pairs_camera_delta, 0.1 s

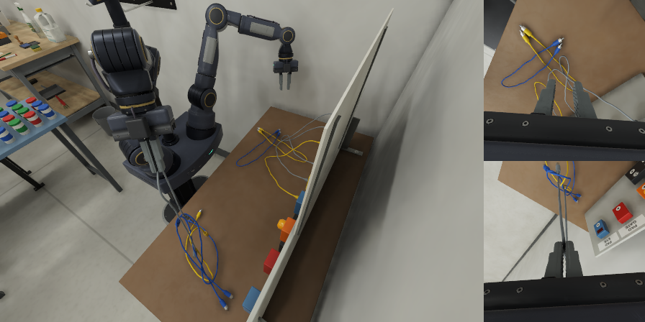R -182 11 471, 12 90 43, 99 -16 6, 4. L 214 -370 1087, 7 85 53, 100 -6 -3, 25. Base. Camera 1652, -6 -65 -76

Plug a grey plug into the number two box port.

R: position x=+0 y=-17 z=-20 rotation rx=-0.2 ry=+0.4 rz=+0.0 grip=-4 | L: position x=+0 y=+0 z=+0 | base forward=+0 left=+0 turn_left=+0.0
